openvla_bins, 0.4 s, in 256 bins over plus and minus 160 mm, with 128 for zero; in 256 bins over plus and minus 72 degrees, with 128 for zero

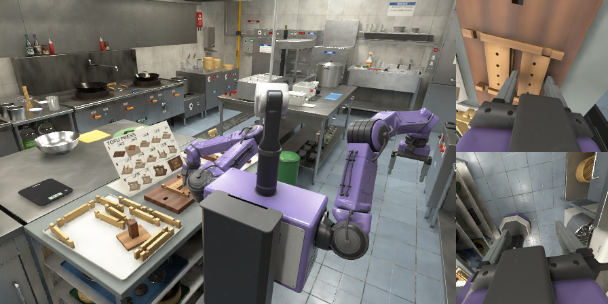R 671 83 1070, -2 91 42, 85 23 -47, 94. L -190 172 1431, -17 85 49, 84 39 -38, 57. Base. Camera 805, 2 -91 -42

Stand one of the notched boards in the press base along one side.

128 128 128 128 128 128 255 128 127 127 130 127 130 156 128 128 128
